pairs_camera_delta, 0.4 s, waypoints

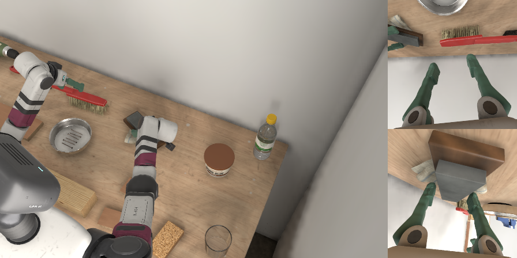R -177 -4 1438, -42 -4 91, -81 47 -35, 69. L -417 -147 1339, 27 16 95, -94 -16 29, 60. Camera 1213, 2 -58 -81

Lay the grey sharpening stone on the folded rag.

R: position x=+0 y=-1 z=-1 rotation rx=+0.0 ry=-0.1 rz=+0.2 grip=+10 | L: position x=+1 y=+0 z=+0
